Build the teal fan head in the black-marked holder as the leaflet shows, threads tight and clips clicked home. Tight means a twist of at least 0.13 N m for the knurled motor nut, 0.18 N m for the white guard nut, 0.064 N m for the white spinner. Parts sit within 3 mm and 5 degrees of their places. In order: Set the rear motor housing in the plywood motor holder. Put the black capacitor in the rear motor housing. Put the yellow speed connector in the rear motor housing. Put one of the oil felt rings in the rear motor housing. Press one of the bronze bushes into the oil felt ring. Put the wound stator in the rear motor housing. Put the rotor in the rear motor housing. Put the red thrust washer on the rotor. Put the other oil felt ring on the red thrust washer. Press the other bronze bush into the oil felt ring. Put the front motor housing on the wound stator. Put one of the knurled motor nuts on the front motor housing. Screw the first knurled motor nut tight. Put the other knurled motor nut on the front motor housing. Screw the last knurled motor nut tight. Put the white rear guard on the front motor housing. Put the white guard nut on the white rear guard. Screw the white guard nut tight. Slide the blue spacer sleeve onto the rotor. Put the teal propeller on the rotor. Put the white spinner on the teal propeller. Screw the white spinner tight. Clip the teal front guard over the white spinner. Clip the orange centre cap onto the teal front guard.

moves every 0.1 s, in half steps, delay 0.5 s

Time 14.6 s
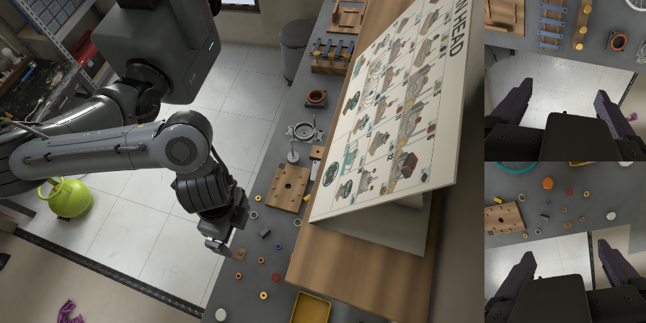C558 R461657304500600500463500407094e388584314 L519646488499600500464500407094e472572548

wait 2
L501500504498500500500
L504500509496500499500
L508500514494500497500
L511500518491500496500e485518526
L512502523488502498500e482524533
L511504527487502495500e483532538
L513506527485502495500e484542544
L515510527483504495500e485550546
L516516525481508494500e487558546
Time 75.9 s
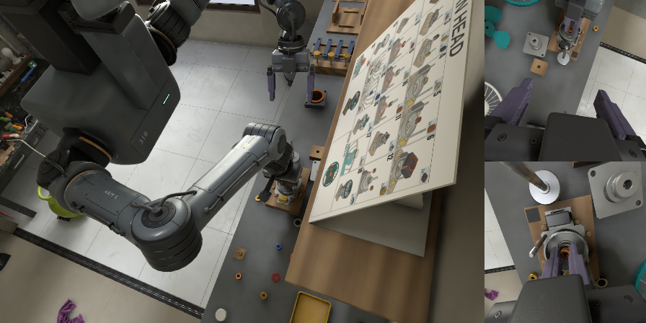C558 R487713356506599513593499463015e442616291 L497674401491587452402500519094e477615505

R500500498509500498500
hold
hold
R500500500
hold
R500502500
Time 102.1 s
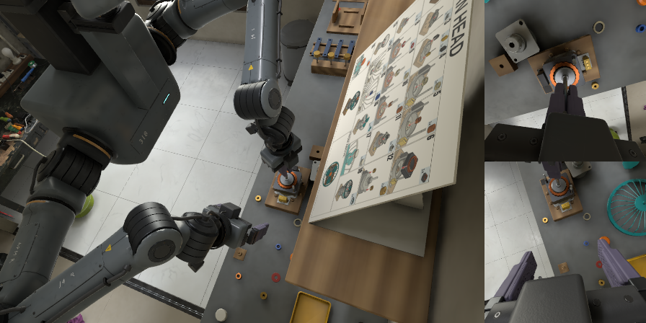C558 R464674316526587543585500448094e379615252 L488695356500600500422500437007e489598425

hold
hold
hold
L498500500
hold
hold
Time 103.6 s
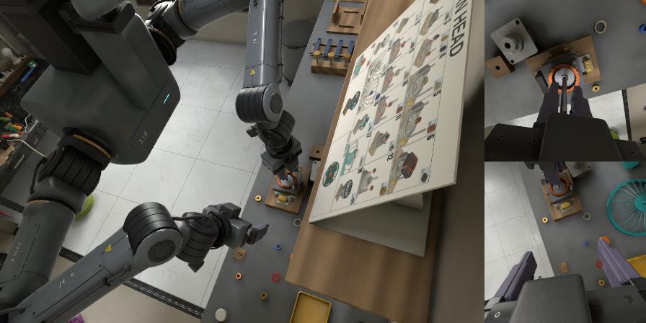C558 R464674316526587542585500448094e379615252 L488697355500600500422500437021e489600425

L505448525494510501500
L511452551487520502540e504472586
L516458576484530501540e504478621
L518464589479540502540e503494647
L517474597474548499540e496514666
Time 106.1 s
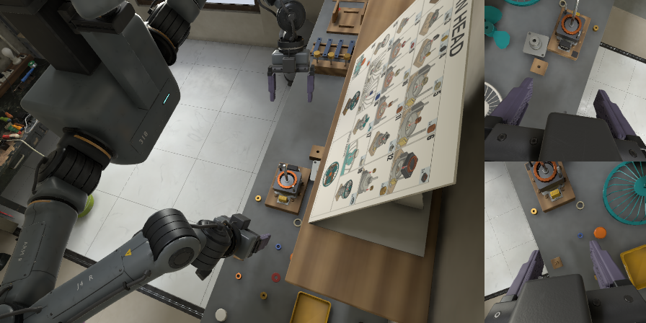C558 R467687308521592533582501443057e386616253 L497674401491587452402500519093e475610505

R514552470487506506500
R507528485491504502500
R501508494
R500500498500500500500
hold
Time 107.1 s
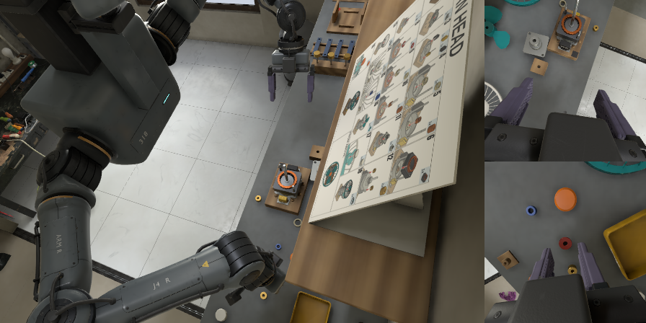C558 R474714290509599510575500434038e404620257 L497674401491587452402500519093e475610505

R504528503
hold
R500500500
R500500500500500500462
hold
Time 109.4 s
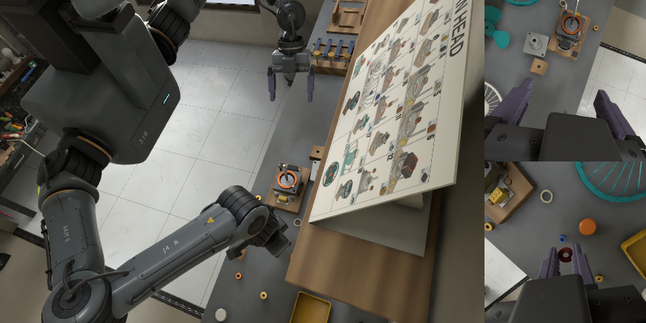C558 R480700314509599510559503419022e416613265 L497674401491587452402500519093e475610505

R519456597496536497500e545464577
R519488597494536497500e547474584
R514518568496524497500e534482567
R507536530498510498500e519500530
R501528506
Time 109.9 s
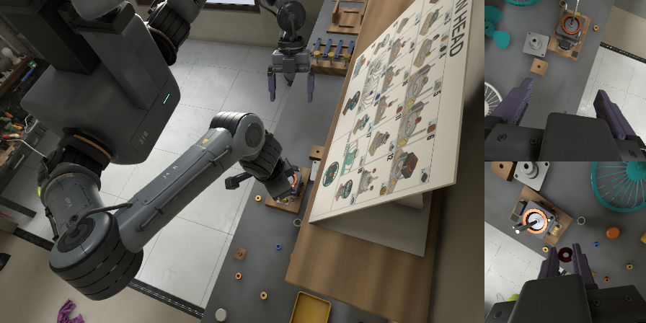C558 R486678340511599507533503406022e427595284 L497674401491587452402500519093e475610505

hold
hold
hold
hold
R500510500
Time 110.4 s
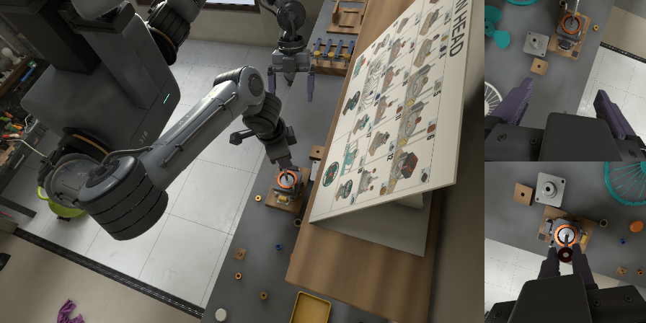C558 R489681355513599502515500401022e436593298 L497674401491587452402500519093e475610505

R498520502
R498516502
hold
hold
hold
R500502500
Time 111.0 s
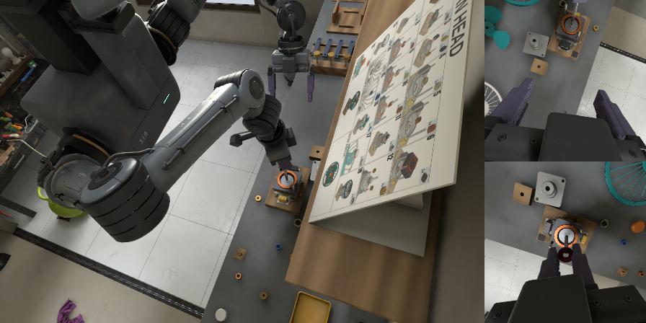C558 R489683355513599502515500401022e436594297 L497674401491587452402500519093e475610505

R500504500
R498510500
R498514500
hold
R500502500
hold
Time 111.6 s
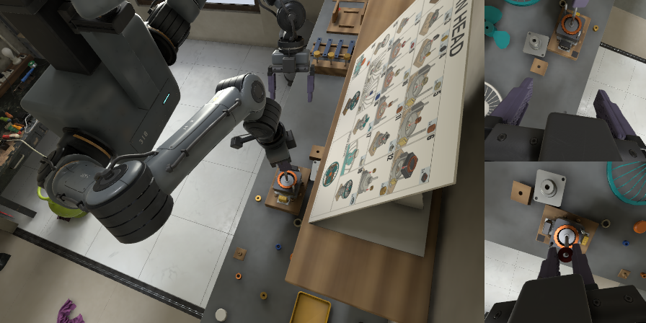C558 R488684356513599502515500401022e436595297 L497674401491587452402500519093e475610505

hold
R500518498500500502500
R500538498499500504500
R500552500499500504500
R500558500e515528505
R498556500e513524505
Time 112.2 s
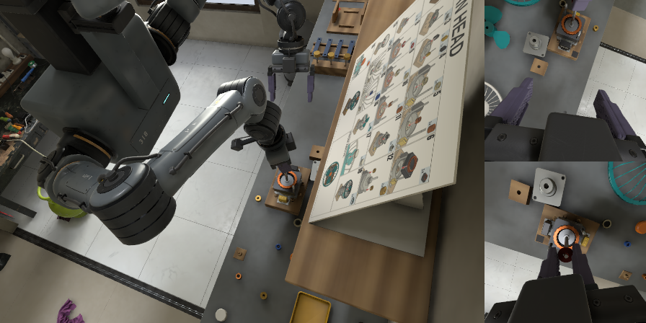C558 R488686355513599502515500401022e437596297 L497674401491587452402500519093e475610505

R498544498
R500530498
R502518500
R500514500
R500512500
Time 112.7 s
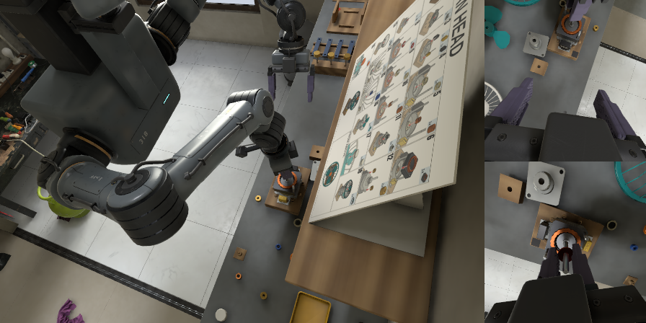C558 R488699355511599501515499401022e441603298 L497674401491587452402500519093e475610505

hold
R500502500
hold
hold
R500500500500500500514
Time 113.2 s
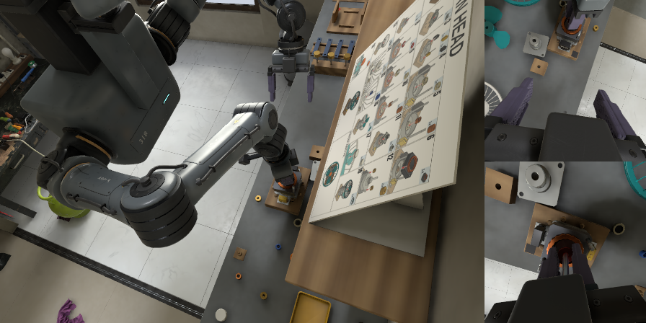C558 R488706355511599501515500401022e443606298 L497674401491587452402500519093e475610505

R500500500500500500509
hold
hold
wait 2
R500496500
R500474500
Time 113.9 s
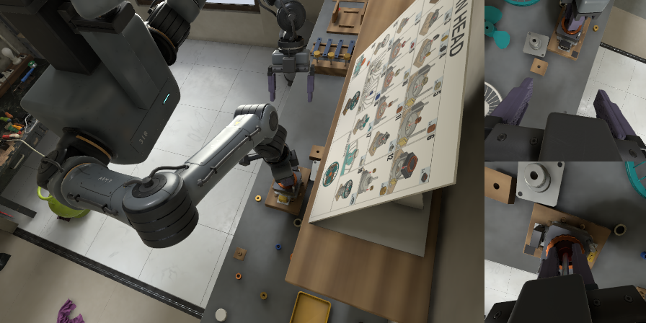C558 R488706355511599501515500401026e443607298 L497674401491587452402500519093e475610505

R500448500
R502422500
R502408500e475446503
R500416500e475448505
R498436502
R498464500
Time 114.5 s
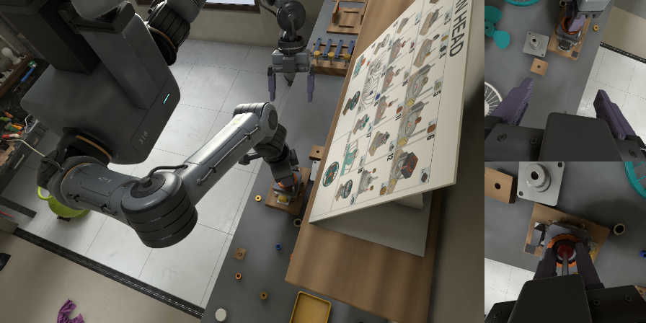C558 R488702355511599501515500401031e441604298 L497674401491587452402500519093e475610505

hold
hold
hold
hold
R502502476498488502507
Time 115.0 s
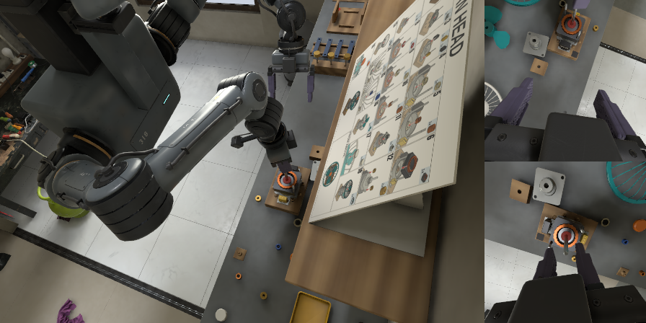C558 R488681355511599501515500401031e436593298 L497674401491587452402500519093e475610505

R503508450497474504500
R503526429495462505500
R502550421495454505500
R501570429497454506500e493522470
R501582439497456504500
R502590447495458505500
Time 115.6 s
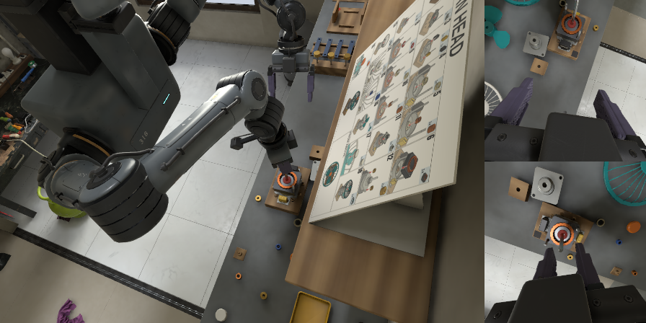C558 R489682350510600501525499403032e434593295 L497674401491587452402500519093e475610505

R503590454497462506500
R507570465499472506500
R507548475499480506500e515518509
R504524489e509506508
R501506496498498500500
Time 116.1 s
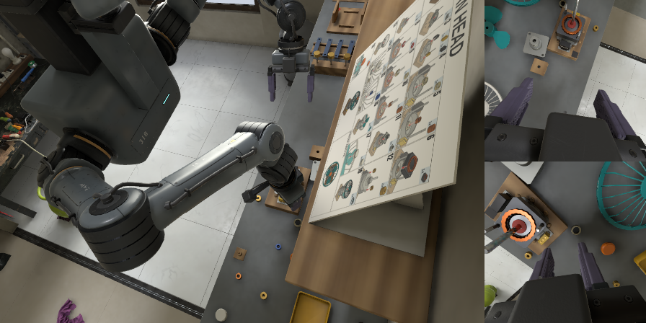C558 R489702331504600500563498422038e434601288 L497674401491587452402500519093e475610505

hold
R500500500500500500500
hold
R500504502500500500492
R503524505
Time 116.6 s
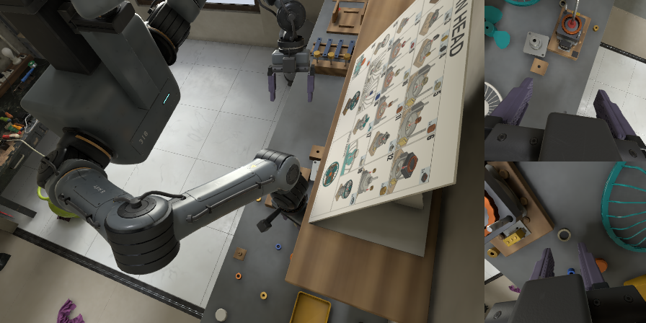C558 R490713325500600500575500434038e437606289 L497674401491587452402500519093e475610505

R505544505
R505548505
R501542504
R500524502
hold
hold
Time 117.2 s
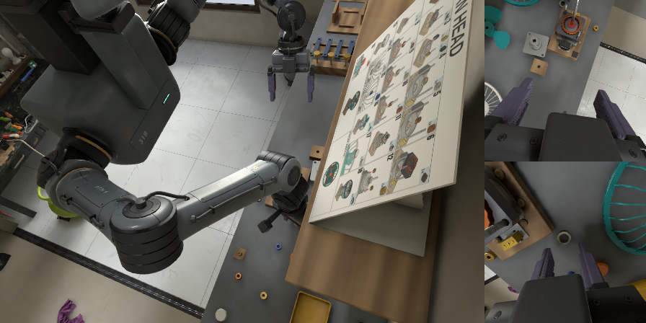C558 R491718326500600499575500434034e439610290 L497674401491587452402500519093e475610505

R500500500500500500470
hold
hold
hold
hold
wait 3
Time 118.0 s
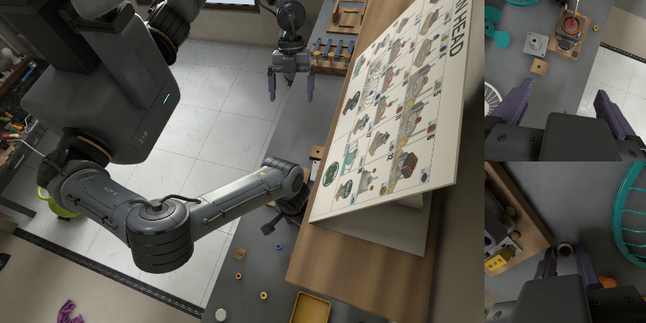C558 R491724326500600499575499434030e440614290 L497674401491587452402500519093e475610505

R500476500
R498450502
R494424511500506500500
R489406524500514500500
R489400537500522500500
R488402543500528502500
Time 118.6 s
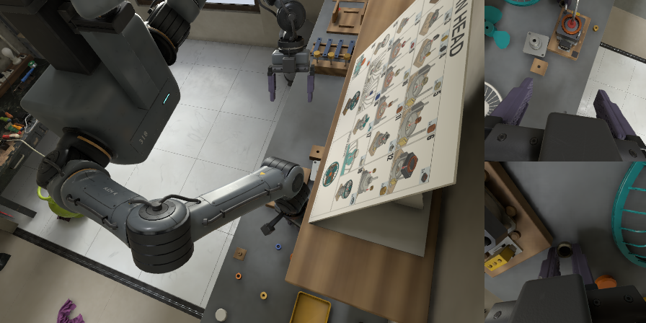C558 R491724326500600499575500434022e440612290 L497674401491587452402500519093e475610505

R488404544500530502500
R490406545500534502500e488454522
R492412551502540500500e488444534
R495420558502544500500e492446545
R494454564500546502500e508472544
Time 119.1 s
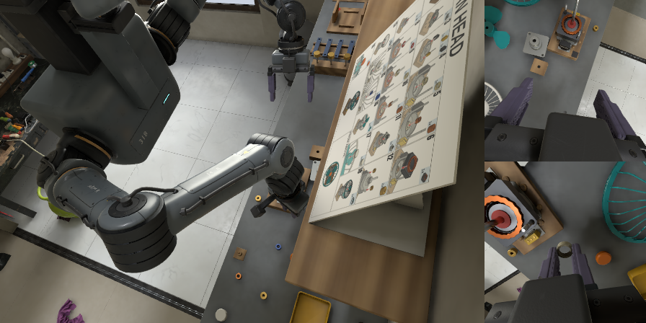C558 R489700333501600499566499424022e435600290 L497674401491587452402500519093e475610505

R494490566500546500500e522500537
R496520546500530500500
R499532518500512500500
R499522504
R500508500
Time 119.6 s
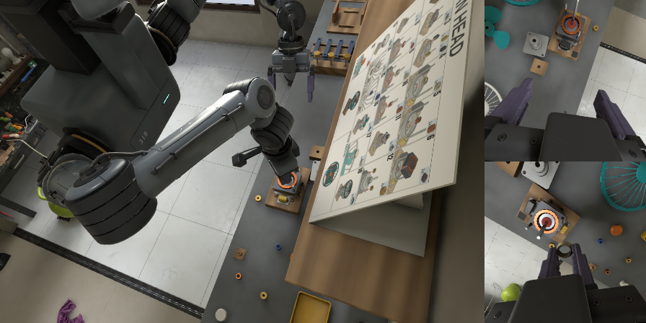C558 R486676347500600500533499406022e433588300 L497674401491587452402500519093e475610505

hold
hold
R500514498
R502526498
R502526500
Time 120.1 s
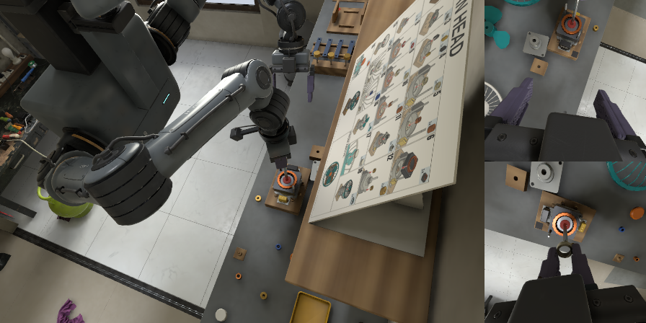C558 R485680355500600499515499401022e437591302 L497674401491587452402500519093e475610505

R500520500
R500512498
hold
R500500500
hold
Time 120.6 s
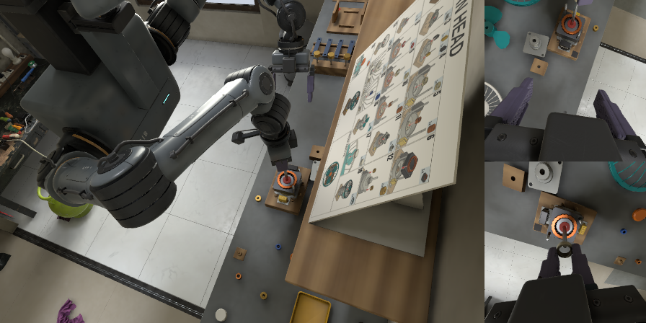C558 R486684355500600499515499401022e438593302 L497674401491587452402500519093e475610505

R500502500
R500518500
R498536500
R500552500
R502560500e514528503
R500554500
R498542498
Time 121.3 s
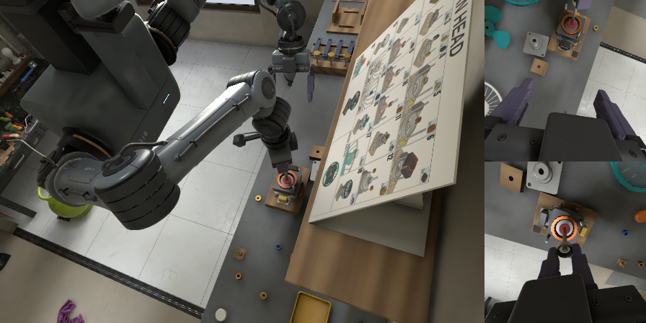C558 R486687355500600499515499401022e439595302 L497674401491587452402500519093e475610505

R498530498
R498520500
R500514500
R502514500
hold
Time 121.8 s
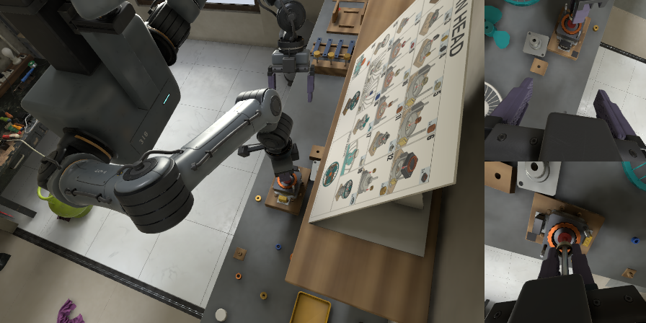C558 R486701355500600499515499401022e443603302 L497674401491587452402500519093e475610505

hold
hold
R500500500
R500500500500500500515
R500500500500500500509
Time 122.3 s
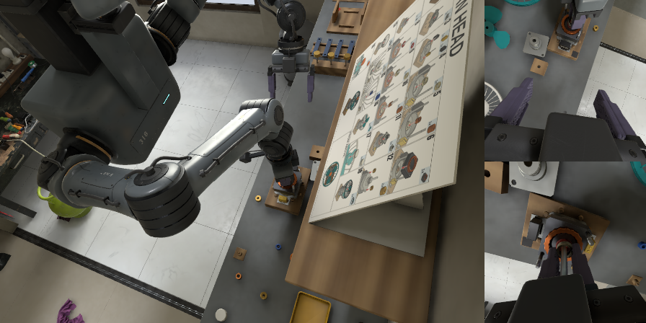C558 R486706355500600499515499401022e444606302 L497674401491587452402500519093e475610505

hold
hold
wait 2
R500496500
R498476500
R498450502
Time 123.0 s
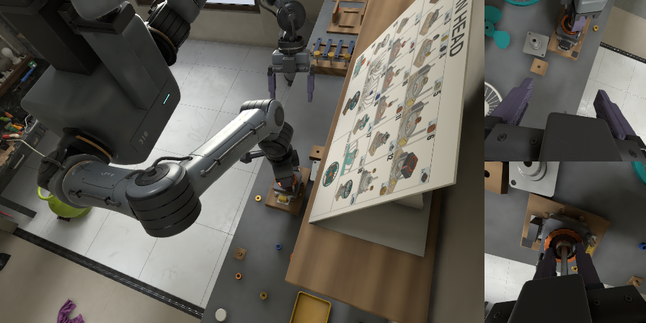C558 R486706355500600499515499401037e444606302 L497674401491587452402500519093e475610505

R500426500e482454501
R502414500e477446504
R502420500e477454504
R500440500
R500468500
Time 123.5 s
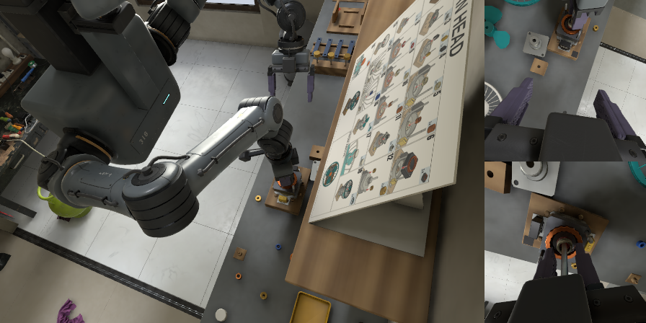C558 R485700355500600499515499401031e442602301 L497674401491587452402500519093e475610505

R500490500
hold
hold
R482508478
R462516452
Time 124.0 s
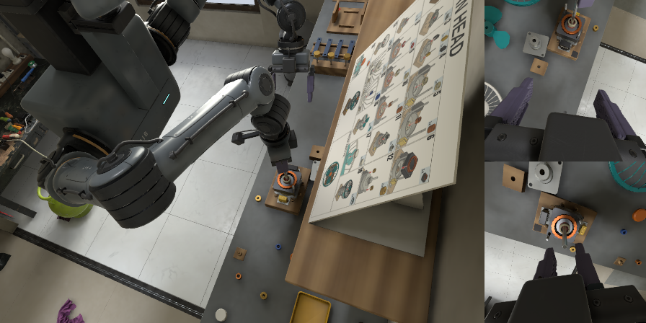C558 R486682355500600499515499401031e437592302 L497674401491587452402500519093e475610505

R450526430
R444534416e453512422
R443542410e446516421
R446548409e443524422
R446550407e441528426
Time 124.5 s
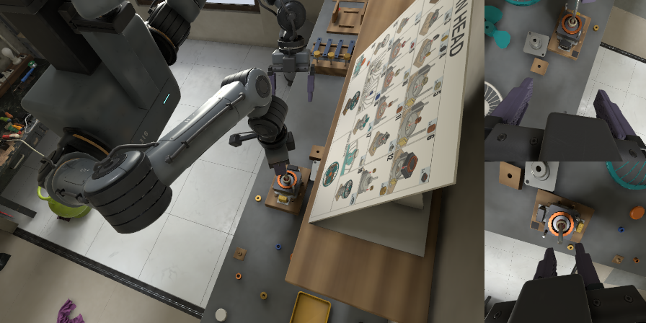C558 R482684350500600499515499401031e435593296 L497674401491587452402500519093e475610505

R448546407e437528431
R450546407e434530437
R450548407e429534442
R450548407e426536448
R452544410e425534454
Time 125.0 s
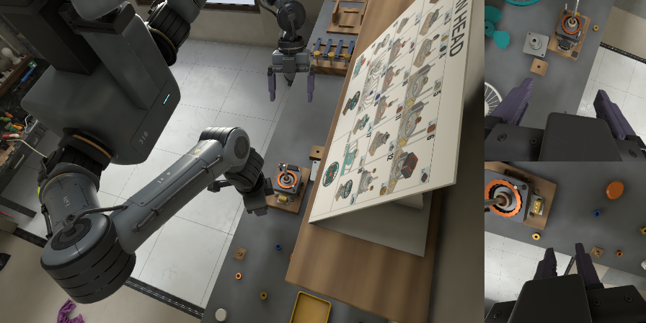C558 R466696325500600500515500401031e420599274 L497674401491587452402500519093e475610505

R459536427e437528466
R471528450e454530475
R486514475
hold
hold
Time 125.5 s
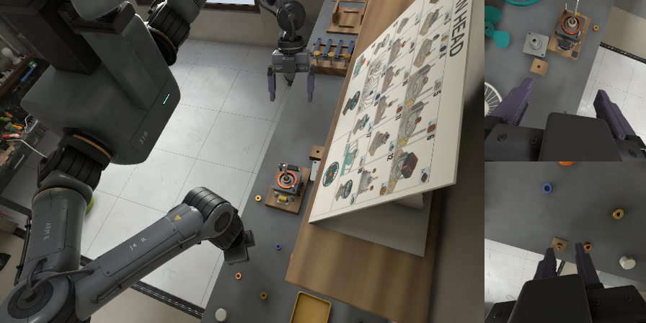C558 R452709299500600500515500401031e399608259 L497674401491587452402500519093e475610505

hold
hold
R500500500
R500512498
R498536498e505530495
